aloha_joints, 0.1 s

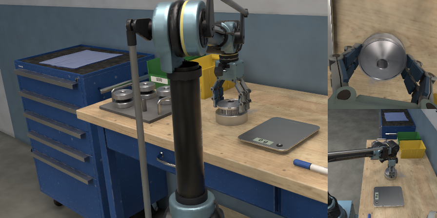R joints -28 1 103 -1 89 28, 740 251 56, 0 -1 -100, 0 100 -1, 95. Camera -406 -653 570, 64 69 -33, 71 -70 -9
[-0.485, 0.020, 1.799, -0.012, 1.559, 0.484, 0.80]

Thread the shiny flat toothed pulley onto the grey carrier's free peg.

[-0.485, 0.018, 1.793, -0.012, 1.558, 0.484, 0.66]
